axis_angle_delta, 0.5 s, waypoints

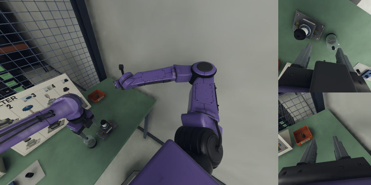R 603 -287 202, 80 -11 -59, -13 -99 0, 44. L 446 1 133, 0 0 -100, -48 88 0, 68. Base. Camera 112 -54 612, 54 -47 -69, -66 -75 0

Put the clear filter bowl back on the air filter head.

right position: 0.0 0.0 0.0; rotation: -0.22 -0.40 -0.89 0.2
left position: -0.7 3.2 -0.3; rotation: 0.01 0.01 1.00 33.9
base: 0.1 0.0 0.1
